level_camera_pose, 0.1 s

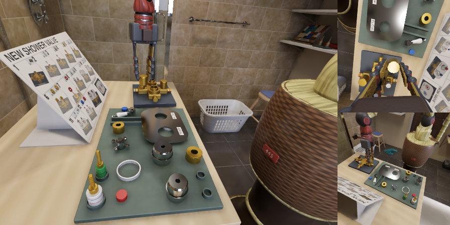R -82 219 650, 0 100 -1, -91 0 -42, 33. Camera 372, 4 51 86, 100 -8 0
R479555413500600499409500458033

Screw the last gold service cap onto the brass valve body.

R478555421500600500417500445028
